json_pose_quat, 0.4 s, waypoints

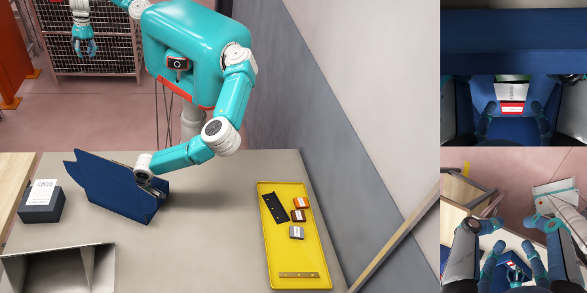R 297 -355 328, 13 0 -99, -49 87 -7, 39, tips 0 -26 123, 27 0 123, 0 26 123, -26 0 123. L 479 202 28, 10 -25 -96, 42 89 -19, 82, tips 0 48 123, 48 0 123, 0 -47 123, -47 0 123. Base. Camera 858 901 1061, -55 -46 -70, -69 72 7
{"right": {"position": [0.297, -0.355, 0.328], "rotation": [0.064, -0.254, 0.965, -0.019], "gripper": 0.039, "thumb": [0.000, -0.026, 0.123], "index": [0.027, 0.000, 0.123], "middle": [0.000, 0.026, 0.123], "ring": [-0.026, 0.000, 0.123]}, "left": {"position": [0.479, 0.202, 0.028], "rotation": [0.076, 0.209, 0.968, -0.114], "gripper": 0.082, "thumb": [0.000, 0.048, 0.123], "index": [0.048, 0.000, 0.123], "middle": [0.000, -0.047, 0.123], "ring": [-0.047, 0.000, 0.123]}, "base": [0.000, 0.000, 0.000]}

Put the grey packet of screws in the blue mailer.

{"right": {"index": [0.026, 0.000, 0.123]}, "left": {"position": [0.465, 0.210, 0.111], "rotation": [0.071, 0.219, 0.966, -0.116]}}
